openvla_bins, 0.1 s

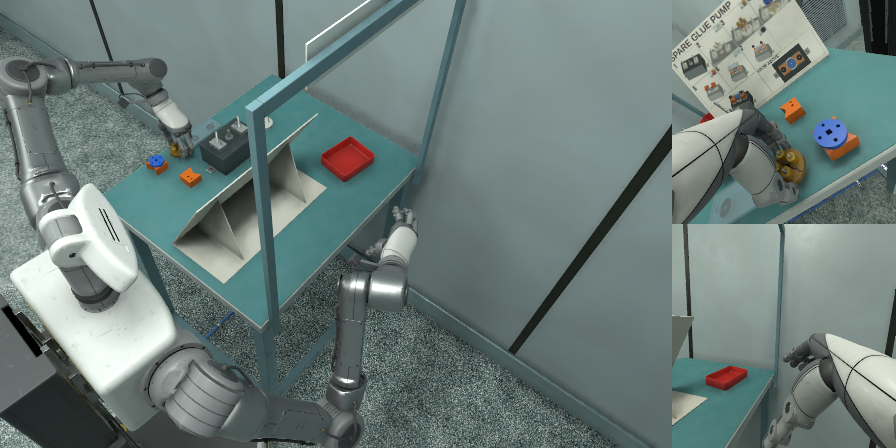R 114 18 1311, -24 -13 96, 64 -77 5, 104, tips 9 -10 133, 25 112 135, 7 113 135, -11 113 131. L -472 -227 1638, -5 60 80, -79 -51 34, 47, tips 13 -18 134, 26 -81 136, 7 -80 136, -11 -47 60. Base. Camera 1220, 5 -60 -80

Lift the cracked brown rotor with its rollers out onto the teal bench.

128 128 128 128 128 128 255 128 128 128 128 128 128 128 128 128 128 128 128 128 128 129 128 128 128 78 128 128 128 128 128 128 128 128 128 128 128 128 128 128 128
